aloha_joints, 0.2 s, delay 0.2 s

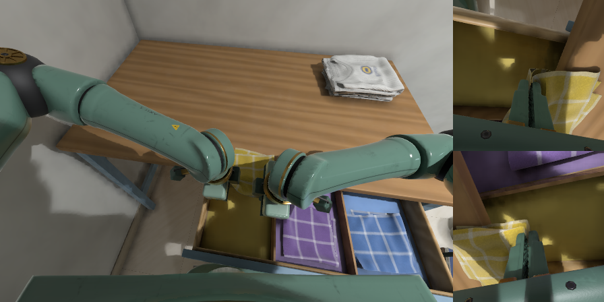R joints 75 35 -93 139 88 -115 60, 333 -97 812, 20 6 -98, -97 16 -19, 3. L joints 98 16 -111 122 85 -82 37, 368 1 810, 17 -15 -97, 97 -15 19, 3. Torso joints 253. Base. Head 0 57. Camera 173 0 1274, 54 0 -84, 0 -100 0
[1.707, 0.274, -1.936, 2.134, 1.492, -1.430, 0.652, 0.03, 1.302, 0.604, -1.625, 2.427, 1.532, -2.015, 1.047, 0.03, 0.253, 0.000, 0.000, 0.000, -0.002, 0.996]

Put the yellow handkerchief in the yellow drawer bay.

[1.624, 0.267, -1.977, 2.124, 1.465, -1.397, 0.650, 0.05, 1.186, 0.603, -1.653, 2.393, 1.450, -1.950, 1.002, 0.05, 0.254, 0.000, 0.000, 0.000, -0.002, 0.997]
